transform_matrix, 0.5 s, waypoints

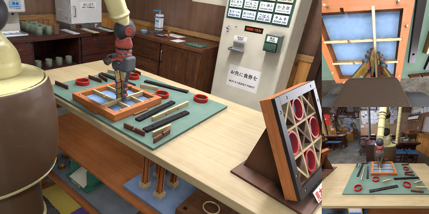R 470 -108 55, 0 1 -100, 0 -100 -1, 7. Base. Camera -249 -889 507, 71 56 -42, 65 -76 8
matrix: 1.000 0.001 0.002 0.470 0.001 -1.000 0.011 -0.108 0.002 -0.011 -1.000 0.055; gripper: 0.007
base: 0.000 0.000 0.000

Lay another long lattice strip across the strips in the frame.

matrix: 1.000 0.000 0.000 0.469 0.000 -1.000 0.010 -0.108 0.000 -0.010 -1.000 0.050; gripper: 0.022
